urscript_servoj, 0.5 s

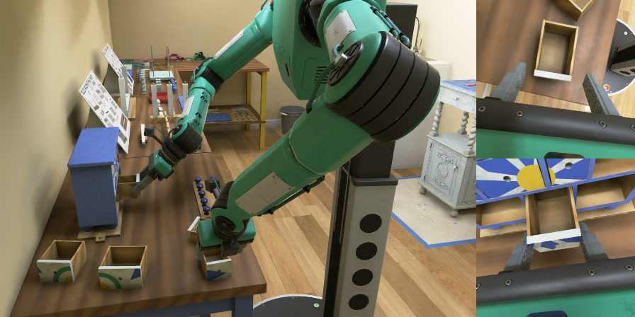R joints 46 26 -94 101 -4 -69 -90, 557 -36 73, 74 10 -66, 13 -99 0, 58. L joints 66 80 -123 120 -95 18 -51, 321 319 80, 12 -54 -84, -98 -22 0, 79. Torso joints 857. Base. Camera 343 1092 625, -7 -92 -39, -100 7 1
servoj([0.8086, 0.4570, -1.6444, 1.7627, -0.0783, -1.2126, -1.5695]) # right
rq_move(120) # right
servoj([1.1459, 1.3943, -2.1466, 2.0873, -1.6623, 0.3085, -0.8905]) # left
rq_move(72) # left
set_torso([0.857])
set_base([0.000, 0.000, 0.0000])

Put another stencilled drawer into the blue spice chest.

servoj([0.8210, 0.4462, -1.6367, 1.7345, -0.0617, -1.1938, -1.5797]) # right
rq_move(144) # right
set_base([0.000, 0.000, 0.0001])
